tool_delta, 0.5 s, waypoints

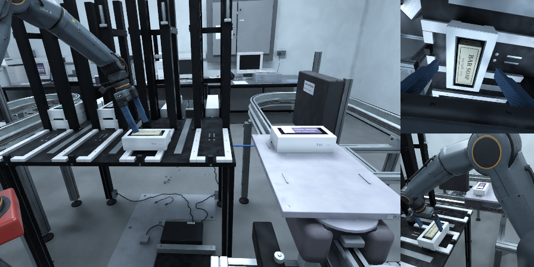R -280 327 936, 30 95 -3, 6 1 100, 127. Camera 445, -1 38 93, 100 3 0

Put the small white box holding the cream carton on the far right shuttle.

R501499565499499500500
